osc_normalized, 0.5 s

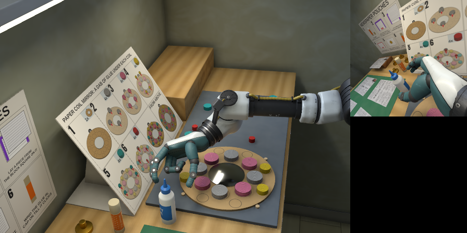R 565 -190 85, 17 87 -46, 98 -17 5, 67, tips 15 6 124, 24 88 125, 7 88 125, -10 40 66, -21 39 60. Base. Camera 465 486 684, 10 -84 -53, -99 -8 -7

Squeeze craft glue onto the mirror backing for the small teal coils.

[0.052, 0.194, -0.104, 0.214, 0.027, -0.087, -0.40, 0.000, 0.000, 0.000, 0.000, 0.000, 0.000, 0.000, 0.000, 0.000, 0.000, 0.000, 0.000, 0.000, 0.000, 0.000, 0.000, 0.000, 0.000]
